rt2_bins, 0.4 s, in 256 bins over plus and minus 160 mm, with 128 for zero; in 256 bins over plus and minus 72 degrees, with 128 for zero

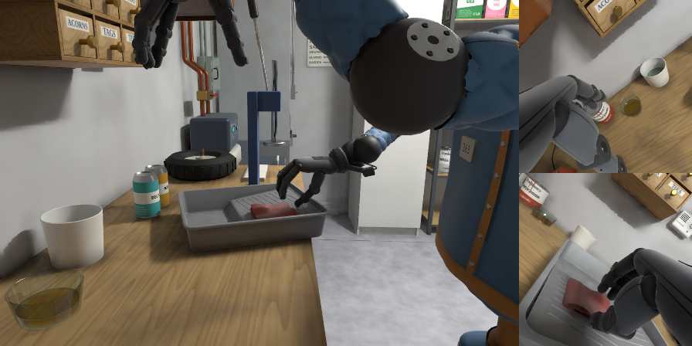R 447 -241 81, 51 8 -86, 84 16 52, 28, tips 17 25 124, 26 69 125, 6 69 125, -15 69 121. L 581 137 394, 0 0 -100, -100 0 0, 96, tips 17 13 122, 29 -106 123, 6 -107 125, -18 -107 121. Camera 460 645 365, 7 -97 -24, -100 -7 -1

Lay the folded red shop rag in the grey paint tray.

0 126 126 175 127 132 128 179 128 128 128 128 128 128 128 128 128 128 128 128 128 128 128 128 128 128 0 128 128 128 128 128 128 128 128 128 128 128 128
